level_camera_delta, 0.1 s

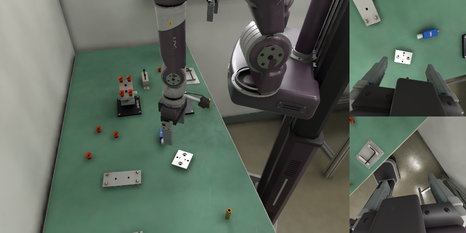R 182 488 1252, 0 100 0, 34 0 94, 94. L -4 601 579, 0 100 0, 37 0 93, 94. Base. Camera 1554, 0 68 73, 100 1 0

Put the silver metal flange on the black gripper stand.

R500500500500500500500 L524528481500500500500 B500500500
